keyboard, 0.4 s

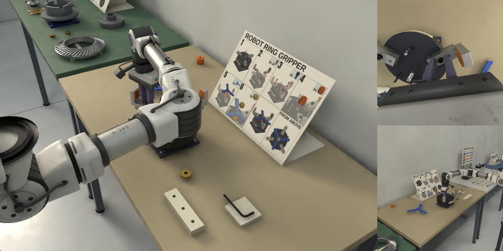R -132 668 1009, 1 100 1, -74 0 68, 22. Base. Camera 796, 0 61 80, 100 -1 0

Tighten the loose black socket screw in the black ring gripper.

> q51
